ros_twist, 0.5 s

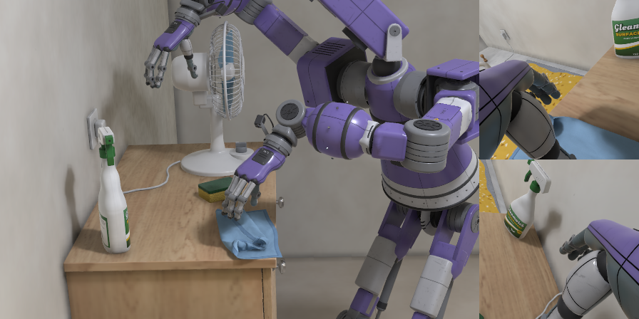R 518 -305 1252, 0 0 -100, 100 0 0, 96, tips 15 -12 123, 21 106 124, 4 106 125, -13 107 122. L 601 5 1030, 18 -21 -96, -96 -23 -13, 88, tips 15 5 124, 21 -98 125, 4 -98 125, -13 -99 122. Camera 1671 1202 1693, -63 -70 -33, -73 68 -4

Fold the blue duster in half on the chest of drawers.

right_twist: {linear: {x: 0.000, y: 0.000, z: 0.000}, angular: {x: 0.00, y: 0.00, z: 0.00}}
right_gripper: {position: 0.096}
right_thumb: {thumb_x: 0.000, thumb_y: 0.000, thumb_z: 0.000}
right_index: {index_x: 0.000, index_y: 0.000, index_z: 0.000}
right_middle: {middle_x: 0.000, middle_y: 0.000, middle_z: 0.000}
right_ring: {ring_x: 0.000, ring_y: 0.000, ring_z: 0.000}
left_twist: {linear: {x: -0.002, y: -0.019, z: -0.003}, angular: {x: -0.14, y: 0.05, z: 0.66}}
left_gripper: {position: 0.088}
left_thumb: {thumb_x: 0.000, thumb_y: 0.000, thumb_z: 0.000}
left_index: {index_x: 0.000, index_y: 0.000, index_z: 0.000}
left_middle: {middle_x: 0.000, middle_y: 0.000, middle_z: 0.000}
left_ring: {ring_x: 0.000, ring_y: 0.000, ring_z: 0.000}
